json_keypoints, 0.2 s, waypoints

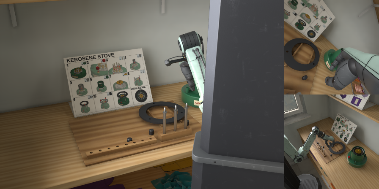R 474 193 207, 11 -25 -96, 95 30 3, 14, tips 20 33 148, 21 79 150, 8 52 90, -14 48 80. Base. Camera -787 89 721, 88 23 -41, 24 -97 -2
{"arm": {"points": [460.8, 223.4, 322.7, 457.5, 188.5, 206.7, 489.6, 198.5, 207.7], "thumb": [20.1, 33.0, 148.3], "index": [20.7, 79.3, 150.2], "middle": [8.3, 52.2, 89.7], "ring": [-13.8, 48.4, 79.7]}, "base": [0.0, 0.0, 0.000]}

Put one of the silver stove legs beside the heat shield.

{"arm": {"points": [409.0, 234.1, 313.5, 406.8, 193.4, 199.4, 438.4, 205.1, 199.6], "thumb": [19.7, 32.3, 148.4], "index": [20.6, 79.3, 150.1], "middle": [8.3, 52.3, 89.4], "ring": [-13.8, 48.4, 79.8]}, "base": [0.1, -0.1, 0.000]}
